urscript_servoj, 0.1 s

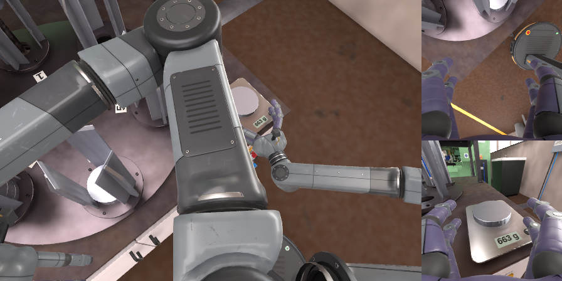R joints 41 19 -103 82 122 57 30, 608 110 61, 90 42 -13, 42 -91 0, 143, tips 22 -81 176, 22 81 176, -22 80 176, -22 -81 176. L joints 85 8 98 129 -82 -88 -47, 77 573 322, 0 0 -100, 0 -100 0, 151, tips 22 88 176, 22 -88 176, -22 -88 176, -22 88 176. Torso joints 746. Camera 127 274 933, 38 -2 -92, 8 -100 6
servoj([0.7179, 0.3316, -1.7977, 1.4294, 2.1259, 1.0014, 0.5180]) # right
rq_move(14) # right
set_thumb([0.022, -0.081, 0.176]) # right
set_index([0.022, 0.081, 0.176]) # right
set_middle([-0.022, 0.080, 0.176]) # right
set_ring([-0.022, -0.081, 0.176]) # right
servoj([1.4867, 0.1370, 1.7062, 2.2531, -1.4286, -1.5282, -0.8281]) # left
rq_move(0) # left
set_thumb([0.022, 0.088, 0.176]) # left
set_index([0.022, -0.088, 0.176]) # left
set_middle([-0.022, -0.088, 0.176]) # left
set_ring([-0.022, 0.088, 0.176]) # left
set_torso([0.746])

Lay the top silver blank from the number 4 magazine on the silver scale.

servoj([0.7204, 0.4282, -1.8179, 1.5997, 2.1322, 1.0613, 0.4592]) # right
servoj([1.4869, 0.1369, 1.7053, 2.2536, -1.4289, -1.5285, -0.8284]) # left
